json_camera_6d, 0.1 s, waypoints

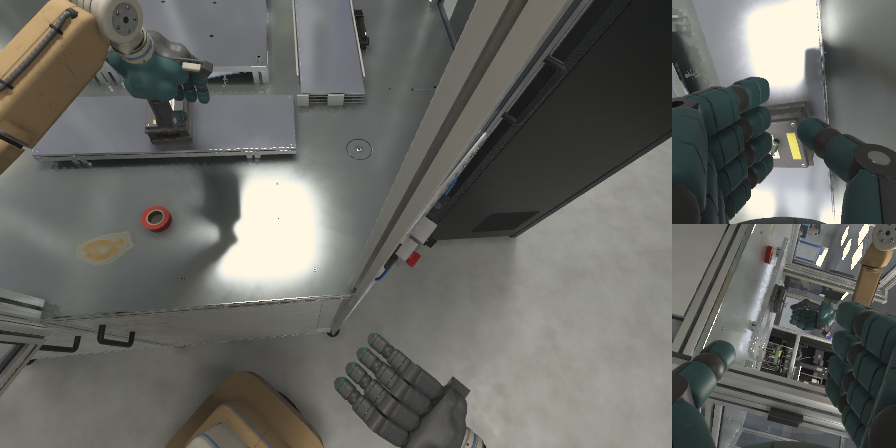R 55 245 568, -77 -57 29, -14 -28 -95, 95, tips 0 -62 181, 43 58 184, 14 58 184, -14 58 184, -43 58 184. L -344 -268 718, -6 14 99, -9 99 -15, 24, tips 0 27 180, 43 -23 183, 14 -23 183, -14 -23 183, -43 -23 183. Camera 745, 8 -41 -91
{"right": {"position": [0.055, 0.245, 0.568], "rotation": [-0.627, 0.767, -0.135, -0.144, -0.285, -0.948], "gripper": 0.095, "thumb": [0.000, -0.062, 0.181], "index": [0.043, 0.058, 0.184], "middle": [0.014, 0.058, 0.184], "ring": [-0.014, 0.058, 0.184], "little": [-0.043, 0.058, 0.184]}, "left": {"position": [-0.344, -0.268, 0.718], "rotation": [0.994, 0.095, 0.048, -0.087, 0.985, -0.146], "gripper": 0.024, "thumb": [0.000, 0.027, 0.180], "index": [0.043, -0.023, 0.183], "middle": [0.014, -0.023, 0.183], "ring": [-0.014, -0.023, 0.183], "little": [-0.043, -0.023, 0.183]}}

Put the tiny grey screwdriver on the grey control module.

{"right": {"position": [0.055, 0.244, 0.568], "rotation": [-0.627, 0.766, -0.139, -0.140, -0.286, -0.948], "gripper": 0.095, "thumb": [0.000, -0.062, 0.181], "index": [0.043, 0.059, 0.184], "middle": [0.014, 0.059, 0.184], "ring": [-0.014, 0.059, 0.184], "little": [-0.043, 0.059, 0.184]}, "left": {"position": [-0.285, -0.244, 0.703], "rotation": [0.994, 0.100, 0.051, -0.092, 0.984, -0.154], "gripper": 0.025, "thumb": [0.000, 0.027, 0.180], "index": [0.043, -0.024, 0.183], "middle": [0.014, -0.023, 0.183], "ring": [-0.014, -0.023, 0.183], "little": [-0.043, -0.024, 0.183]}}
